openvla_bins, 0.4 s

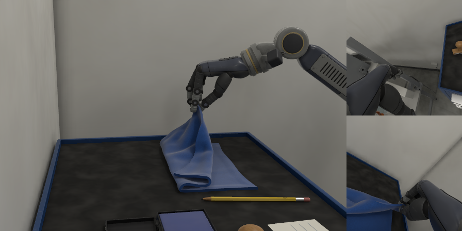R 52 -19 967, -43 87 25, -90 -44 0, 0, tips 14 41 125, 22 51 126, 3 51 127, -13 47 122, -28 49 110. L 371 1 390, -1 97 23, 57 -19 80, 96, tips 15 12 123, 21 -106 124, 4 -106 125, -13 -107 122, -28 -104 102. Camera 301, 1 -97 -23

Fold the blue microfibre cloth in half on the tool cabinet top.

132 132 131 130 117 135 0 128 128 128 128 128 128 128 128 128 128 128 128 128 128 128 128 128 128 128 128 128 255 128 128 128 128 128 128 128 128 128 128 128 128 128 128 128
